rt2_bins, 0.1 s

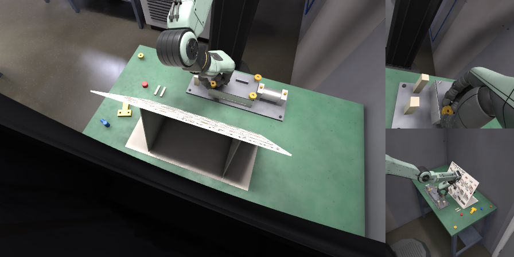R 587 63 899, -2 2 -100, -81 59 3, 13, tips 20 40 148, 31 71 150, 8 73 149, -13 50 69. Base. Camera 978 136 1405, -37 -14 -92, -33 94 -1

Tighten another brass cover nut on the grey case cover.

0 128 128 128 128 128 121 254 128 128 128 128 128 128 128 128 128 128 129 128 128 128 128
